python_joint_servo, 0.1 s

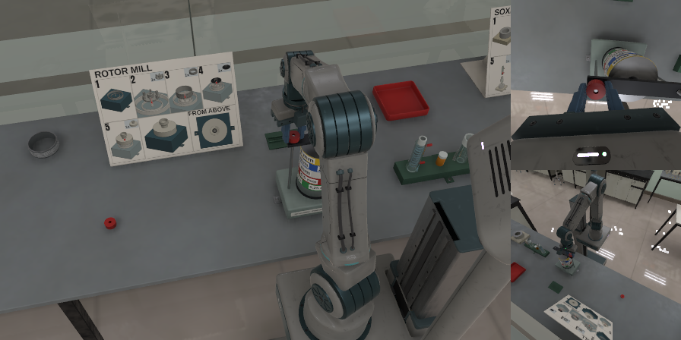R joints 67 11 -26 111 6 59 165, 61 -422 275, 0 0 -100, -98 -17 0, 31. Torso joints 530. Base. Camera 333 424 1238, -12 -61 -78, -98 20 0
arm.servo_j([1.173, 0.189, -0.446, 1.945, 0.098, 1.025, 2.875])
arm.gripper.move(0.031)
torso.move(0.530)
base.move(0.000, 0.000, 0.000)

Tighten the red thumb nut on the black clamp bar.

arm.servo_j([1.192, 0.187, -0.427, 1.946, 0.094, 1.025, 2.685])
arm.gripper.move(0.045)
